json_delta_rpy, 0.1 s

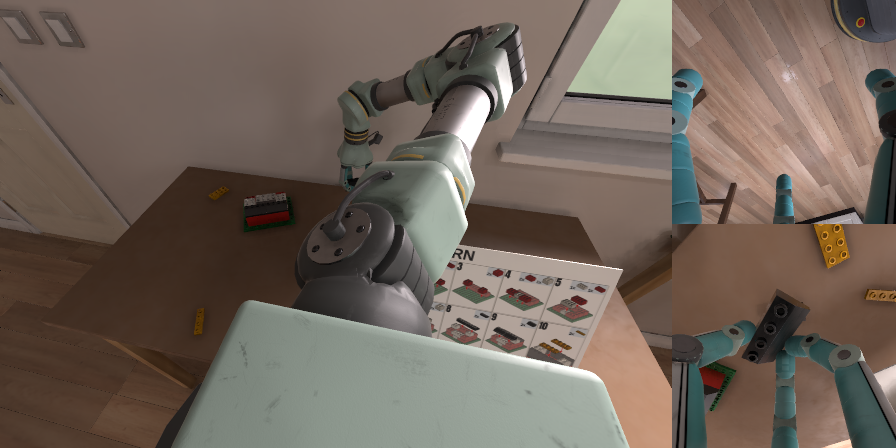R 121 -696 893, 0 0 -100, -43 90 0, 20, tips 0 -36 146, 7 6 145, -7 6 145. L 51 606 1086, 0 0 -100, 0 -100 0, 142, tips 0 82 147, 71 -41 147, -71 -41 147. Base. Head -78 47. Camera 39 -78 1402, 14 -66 -73, -98 -21 0

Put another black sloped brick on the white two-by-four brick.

{"right": {"position": {"x": 16.5, "y": 0.9, "z": 0.6}, "rotation": {"roll": 0.0, "pitch": 0.1, "yaw": 9.0}, "grip": 0.04}}
